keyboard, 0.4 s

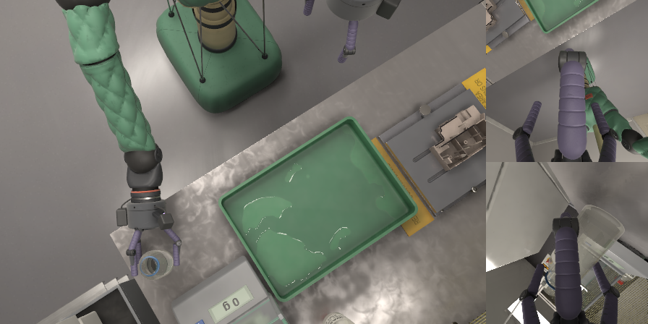R -199 934 -57, 6 21 -98, 37 90 22, 99. L 161 643 352, 0 100 0, -84 0 -54, 102. Camera 1007, 0 98 19, 100 0 0

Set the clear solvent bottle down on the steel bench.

R> a6 r14 w48
